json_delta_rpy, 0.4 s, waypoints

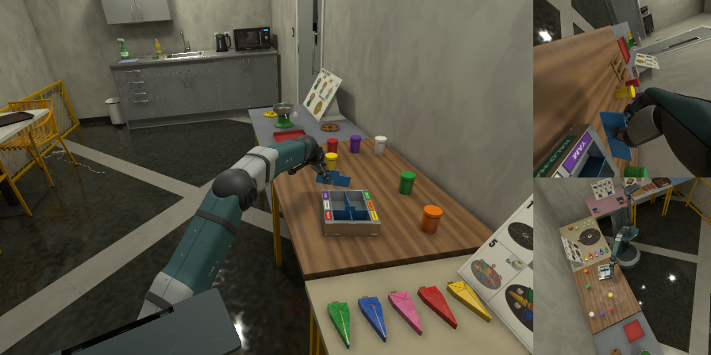R 466 -672 112, -17 -45 -88, 88 -47 7, 0, tips 16 38 123, 21 52 126, 5 52 125. Base. Camera -346 -71 691, 79 -35 -50, -44 -90 -6

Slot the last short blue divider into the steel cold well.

{"arm": {"position": {"x": -85.0, "y": 1.5, "z": -10.2}, "rotation": {"roll": -8.6, "pitch": 5.0, "yaw": 1.2}, "thumb": {"thumb_x": 3.1, "thumb_y": 8.5, "thumb_z": -2.8}, "index": {"index_x": 0.1, "index_y": -5.3, "index_z": -2.5}, "middle": {"middle_x": 0.1, "middle_y": -2.8, "middle_z": -1.3}}}
